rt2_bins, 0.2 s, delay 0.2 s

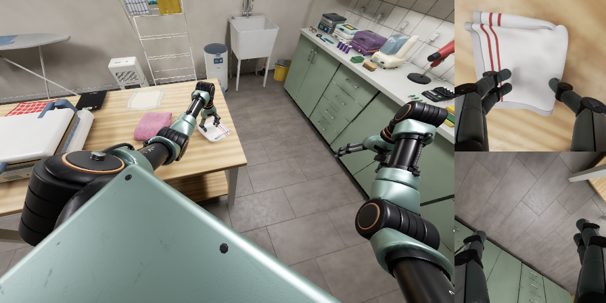R 656 -236 163, 0 0 -100, 0 100 0, 126, tips 0 -75 146, 12 74 147, -12 74 147. L 591 449 44, 0 -1 -100, -96 30 0, 54, tips 0 36 146, 12 -35 147, -12 -35 147. Camera 116 40 681, 49 30 -82, 53 -85 0

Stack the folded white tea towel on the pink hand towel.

0 128 128 128 128 128 128 0 128 128 128 128 128 128 128 128 128 128 128 123 128 128 128 147 128 128 128 128 128 128 128 128 128
